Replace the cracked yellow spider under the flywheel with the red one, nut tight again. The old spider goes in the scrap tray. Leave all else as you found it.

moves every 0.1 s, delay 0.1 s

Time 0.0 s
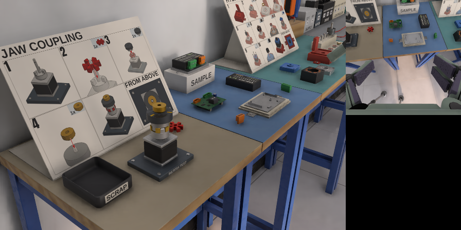C526 R599560452454574549574501568120e685584412

hold
R494500499499501500500
R485499497497504499500
R473499494494508499500
R461498492491511499500
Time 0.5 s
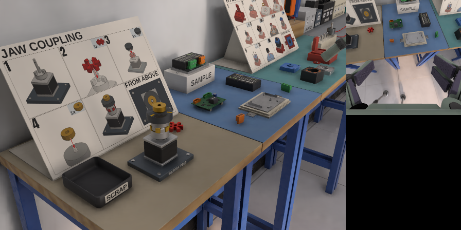C526 R595560451457576548577503564120e686579413

R453498491489512499500
R449498490488513500500
R463498492492510500500e477444521
R483499496e484486527
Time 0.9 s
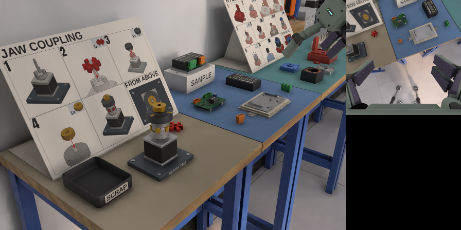C526 R574559447467584543587510547120e680545419

R496499499499500501500e490512532
Re491519533
Re489518532
R490500498498503500460e483500529
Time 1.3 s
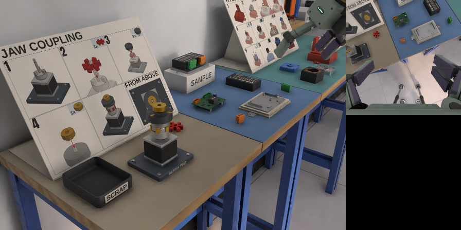C526 R572559446467585542588512546120e674544432

R470499494492508500460e470466524
R454499491488512500460e459447522
R450499490487513501460e451454525
R451498490487512502460e444471533
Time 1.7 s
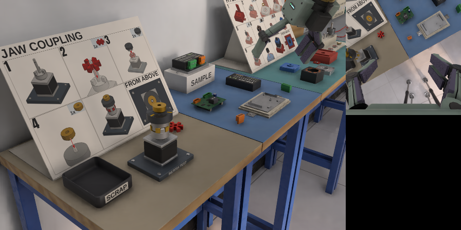C526 R558558443472590534593516532106e661533443

R450498489487512503460e438486541
R451499489487512503460e437497539
R451500490487513501468e434502535
R450502490488514499500e430506531
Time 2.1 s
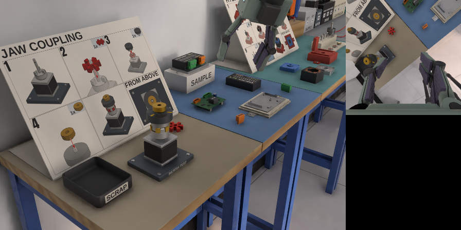C526 R537558439475595521597523510070e635525459

R449504489489515498500e430505522
R450506489490515496500e431505515
R453507490491514494500e437501506
R455507491493514493500e439505501
